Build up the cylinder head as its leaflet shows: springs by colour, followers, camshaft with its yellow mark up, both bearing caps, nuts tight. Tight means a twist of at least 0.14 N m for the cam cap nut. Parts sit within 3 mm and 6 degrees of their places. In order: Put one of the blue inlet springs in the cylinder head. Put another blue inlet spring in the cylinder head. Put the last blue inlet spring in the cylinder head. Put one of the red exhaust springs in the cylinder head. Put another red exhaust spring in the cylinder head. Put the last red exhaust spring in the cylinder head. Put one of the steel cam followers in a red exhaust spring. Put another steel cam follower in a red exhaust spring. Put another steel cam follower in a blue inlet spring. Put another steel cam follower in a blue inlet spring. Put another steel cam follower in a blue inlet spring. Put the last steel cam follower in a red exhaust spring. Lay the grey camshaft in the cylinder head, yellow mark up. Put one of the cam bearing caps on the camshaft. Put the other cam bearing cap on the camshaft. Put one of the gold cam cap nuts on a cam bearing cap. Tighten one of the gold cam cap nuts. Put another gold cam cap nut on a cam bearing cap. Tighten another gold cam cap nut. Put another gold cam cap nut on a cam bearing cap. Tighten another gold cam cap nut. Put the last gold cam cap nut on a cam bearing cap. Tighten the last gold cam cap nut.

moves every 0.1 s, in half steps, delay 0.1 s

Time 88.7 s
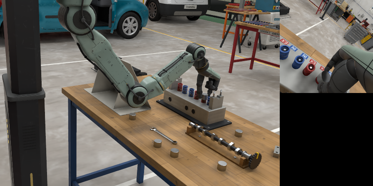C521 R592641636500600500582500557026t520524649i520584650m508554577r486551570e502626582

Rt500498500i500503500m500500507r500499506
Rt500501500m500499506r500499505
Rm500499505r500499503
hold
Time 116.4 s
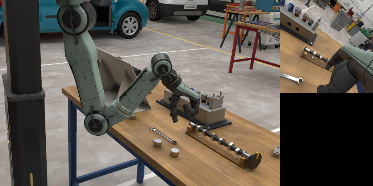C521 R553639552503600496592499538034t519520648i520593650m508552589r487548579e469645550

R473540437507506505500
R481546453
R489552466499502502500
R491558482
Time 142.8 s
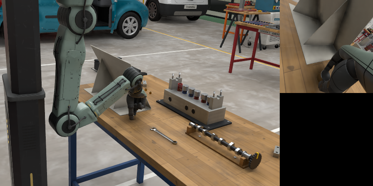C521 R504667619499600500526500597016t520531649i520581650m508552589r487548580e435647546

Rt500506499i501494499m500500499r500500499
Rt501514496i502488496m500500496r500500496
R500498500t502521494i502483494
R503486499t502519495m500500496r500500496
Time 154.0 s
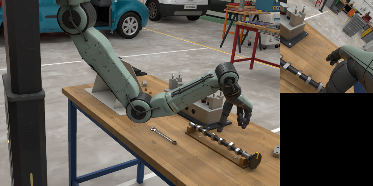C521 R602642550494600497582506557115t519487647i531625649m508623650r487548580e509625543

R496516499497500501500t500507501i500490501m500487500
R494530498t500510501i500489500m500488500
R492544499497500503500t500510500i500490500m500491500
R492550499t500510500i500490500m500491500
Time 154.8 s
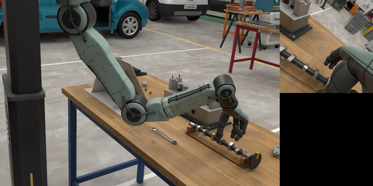C521 R600656550492600495582510557075t519507649i531601650m508601650r487548580e505629544

R496528501t500510500i500495500m501495500
R498518499t500499500i500499500m501500500
R500506500t500503500i500497500m500497500r500500499
Rt501500500i500499500m500499500r500501500
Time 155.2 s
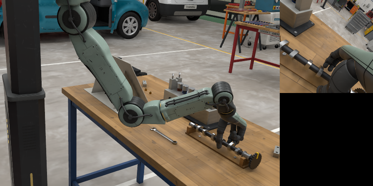C521 R600662550492600495582510557056t519518649i531593650m508593650r487548580e502631545

Rt500505500i500499500m500498500r500500501
Rt500506500i500497500m500498500r500500499
Rt500501500i500499500m500499500r500499500
R503498499t500502500i500496500m500496500
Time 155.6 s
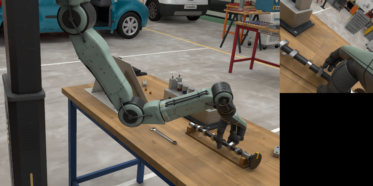C521 R600662550492600495582509557050t519521649i531590650m508590650r487548580e502631545

R505496498t500505500i500495500m500495500r500500501
Rt500505500
Rt500505500i500495500m500495500
Rt500505500i500495500m500495500
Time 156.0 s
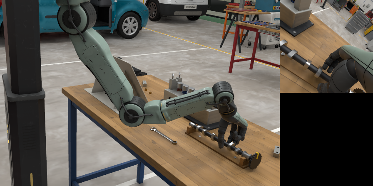C521 R601661549492600495582509557040t520525649i531585650m508585650r487548580e503630544

Ri500495500m500495500
Rt500505500i500495500m500495500
Rt500505500i500495500m500495500
Rt500505500i500495500m500495500
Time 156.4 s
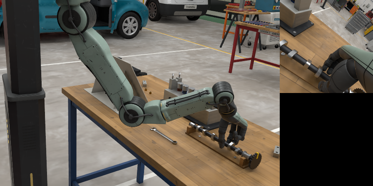C521 R600661549492600495582509557029t520530649i531579650m508579650r487548580e503630544

Rt500505500i500495500m500495500
Rt500505500i500495500m500495500
Rt500505500i500495500m500501500
Rt500505500i500494500
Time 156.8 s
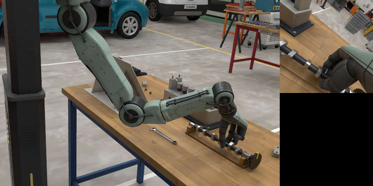C521 R600661550492600495582509557017t520537649i531572650m508574650r487548580e503630545

Rt500511497i499495498m499494498r500500499
Rt502524491i498488495m499485494r500500496
Rt504536484i496482492m499480491
R500498500t505538482i496480491m499482491r500500496
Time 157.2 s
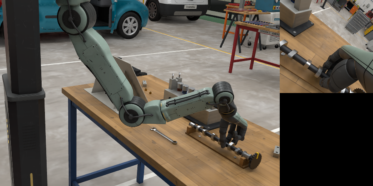C521 R600661550492600495582510557012t520540649i531571650m508572649r487548579e503630545

R500494500t505539482i497479491m498482491r500500497
R500490500r500500497
R501484498m498481491r500500497
R501476498r500501497
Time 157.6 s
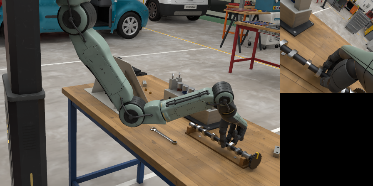C521 R600662549492600495582510557011t520540648i532570650m508571649r487548574e503630545

R500470500r500501497
R499470502
R499466502r500501497
R500468500
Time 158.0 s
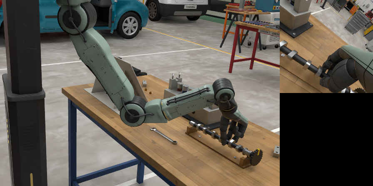C521 R600658549492600495582509557011t519540649i532570650m507570649r487549570e504630544

R500474500
Rr500502499
R499488502
hold
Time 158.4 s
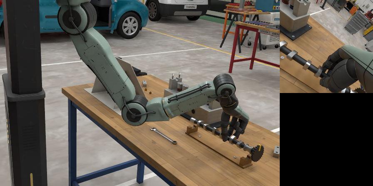C521 R601654549492600495582509557011t519540649i532570650m507570649r487551568e505629544

hold
R498492499
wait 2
R496492499
hold
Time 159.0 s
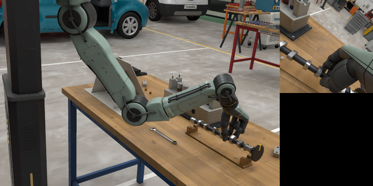C521 R601654549492600495582510557011t519540649i532570650m507570649r487552567e505629544

hold
hold
R497480501i495479491m500482492
R497466501
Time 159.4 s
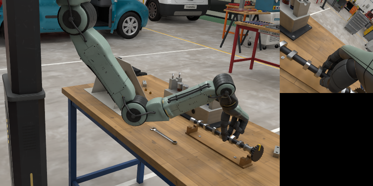C521 R600654549492600495582510557011t519540649i532570650m507570649r487552567e505629544

R499448502
R499436502
R501426498
R501420498
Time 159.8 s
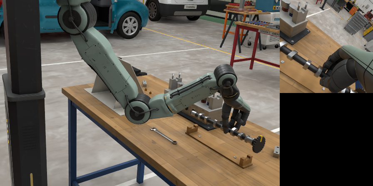C521 R600643549492600495582509557011t520541648i531571650m509571650r487552567e508627544

R497416503
R495416515
R492426533
R491438550502500501500
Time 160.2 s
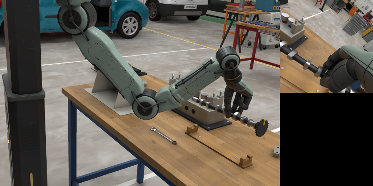C521 R600627551493600495582509557011t520541648i531571650m509571650r487552567e515621543

R490452564
R489466573503500499500
R488478576
R486486576504500499500
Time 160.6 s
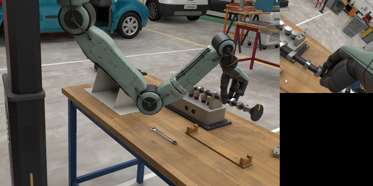C521 R598619566493600496582508557011t520541648i531571650m509571650r487552567e518619549

R487490578
R487492578503500499500
R489492579503500497500
R489490579
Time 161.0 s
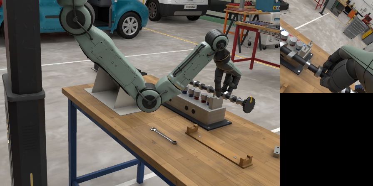C521 R596619583494600497582506557011t520541648i531571650m509571650r487552567e516620558

R488488576504500499500
R488488576
R486490576503500499500
R486488576503500497500
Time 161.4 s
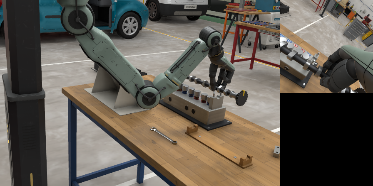C521 R594618600495600499582505557011t520541648i531571650m509571650r487552567e515620567

R486490576
R486490576503500497500
R486490576
R486490576504500499500
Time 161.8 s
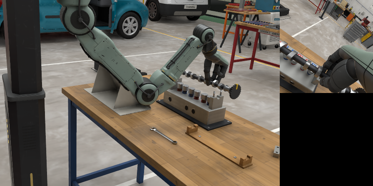C521 R591618617497600500582502557011t520541648i531571650m509571650r487552567e513620575

R488488576
R488488574503500497500
R488494564503500497500
R488504551
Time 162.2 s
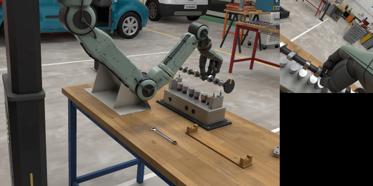C521 R589617634498600502582501557011t520541648i531571650m509571650r487552567e511618584

R492510533
R496514518
R497518508
R497520501503500499500
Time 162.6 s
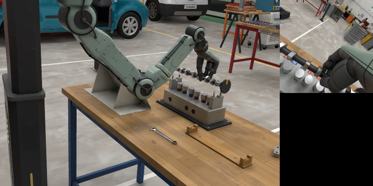C521 R588622641498600502582500557011t520541648i531571650m509571650r487552567e509619588

R496522499
R499522497
R499518497
R498514499
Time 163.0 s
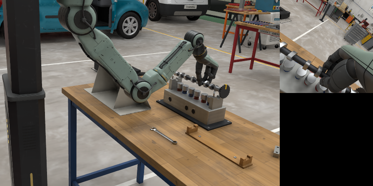C521 R588628641499600503582500557011t520541648i531571650m509571650r487552567e506622586

Rt506539482i496477490
R498494499
hold
hold
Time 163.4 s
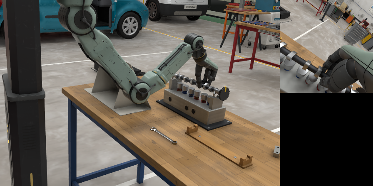C521 R588630641499600503582500557011t520540648i531570650m509571650r487552567e505623585

R497492497506500502500
R496494494508500501500
R494498494508500501500
R495502496
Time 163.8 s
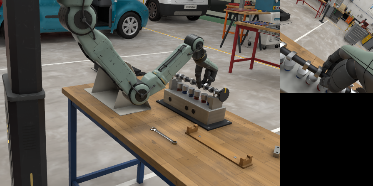C521 R588631641498600506582498557011t520540649i531570650m509571650r487552567e504624584

R498504499
R498504499
R498504499
R498502499
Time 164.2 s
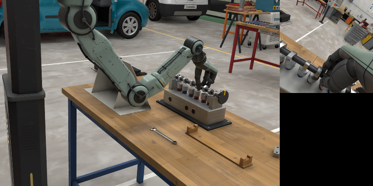C521 R587634641498600507582498557011t520540649i531570650m509570650r487552567e503626583

R496500499
R496498499
R496496499
R496496499
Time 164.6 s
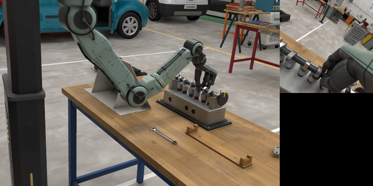C521 R587635641498600507582497557011t520541648i531570650m509571650r487552567e502626583

hold
hold
hold
hold
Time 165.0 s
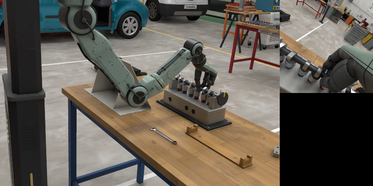C521 R587636641498600507582497557011t520541648i531570650m509571650r487552567e502626583

R496498499t505530488i496483493m498486494
Rt501511497i499494498m499495498
Rt500499500i501500500m501500500
Ri501500500m501500500
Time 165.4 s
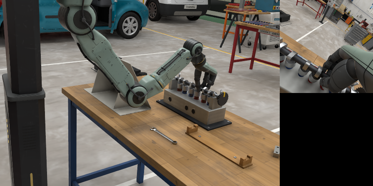C521 R587635641498600508582497557012t520540649i531571650m509571650r487552567e502626583

R496498499500500500500i500501500m500501500
Rt500500499
Rt500498499i500502499m500502499
Rt500494500i500506499m500505499r500498503
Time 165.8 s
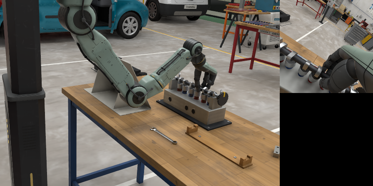C521 R587635641499600508582497557016t520538648i531574651m509574651r487552567e502626583

Rt500492501i499510499m499509499r500497507
Rt500491500i499514499m499512499r500497508
Rt500490500i499516499m499510500r500499507
Rt500490500i500511500m500509500r500500505
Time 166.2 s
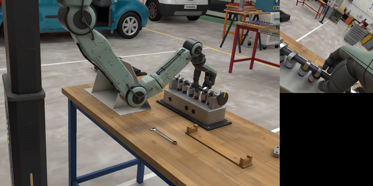C521 R587635641498600508582497557037t520529648i530586649m508585649r487548575e502626583

Rt500492500i500504501m500506500
Rm500504500r500500502
hold
hold
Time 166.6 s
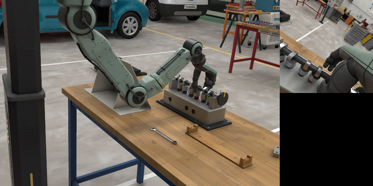C521 R587635641498600508582497557054t520520648i530593650m508593649r487549579e502626583

R500498500
R500488500
R500476500
R498462499
R498450499
